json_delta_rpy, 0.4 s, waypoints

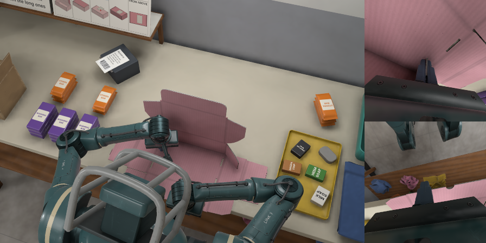R 260 -52 13, 15 0 -99, 1 100 0, 0. L 460 107 17, 21 9 -97, -37 93 0, 2. Base. Camera -224 -235 1305, 52 20 -83, 32 -95 -3

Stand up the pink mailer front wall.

{"right": {"position": {"x": 11.9, "y": 0.5, "z": -17.2}, "rotation": {"roll": 0.1, "pitch": 0.1, "yaw": 0.0}}, "left": {"position": {"x": -0.8, "y": 0.1, "z": -10.8}, "rotation": {"roll": 0.0, "pitch": 0.8, "yaw": -0.1}, "grip": 0.00}, "base": {"forward": -0.1, "left": 0.1, "turn_left": 0.0}}
